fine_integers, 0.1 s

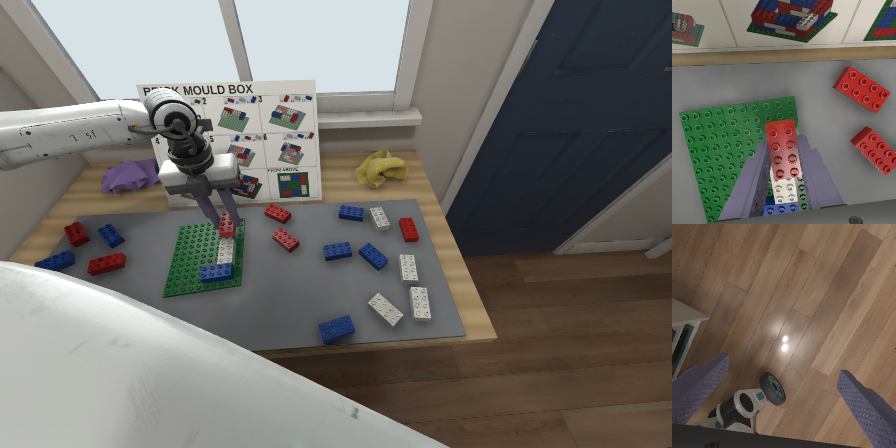R 271 -500 121, 0 0 -100, -71 -71 0, 128. L 399 406 68, 0 -1 -100, 54 -84 1, 30. Base. Head 22 51. Camera 140 29 530, 58 24 -78, 38 -93 0
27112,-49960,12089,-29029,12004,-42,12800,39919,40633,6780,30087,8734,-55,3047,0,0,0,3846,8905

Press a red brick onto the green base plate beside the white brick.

27121,-49968,12074,-29034,12004,-37,12800,40097,41779,6180,30130,8755,5,0,-11,3,-1,3828,8898
